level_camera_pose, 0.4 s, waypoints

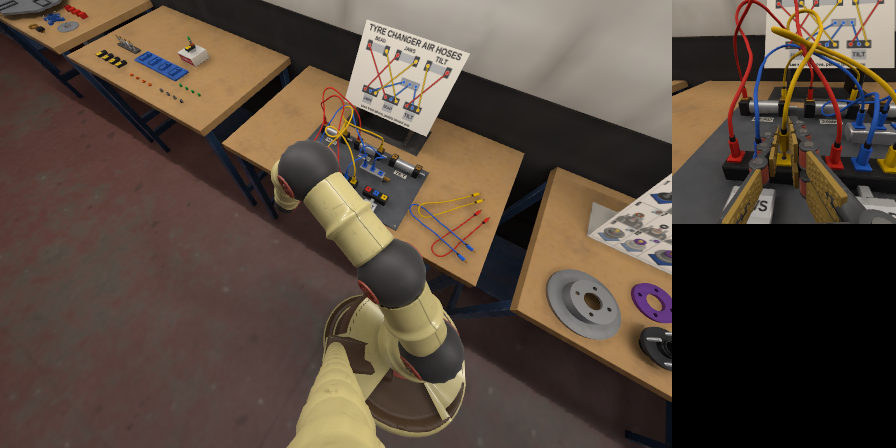R -52 758 645, 44 23 87, 89 -3 -45, 12. Base. Camera 854, 0 91 42, 100 0 0
R487690411544523587589497455012 B500500500

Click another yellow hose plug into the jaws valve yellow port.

R487692411544523587589497455000
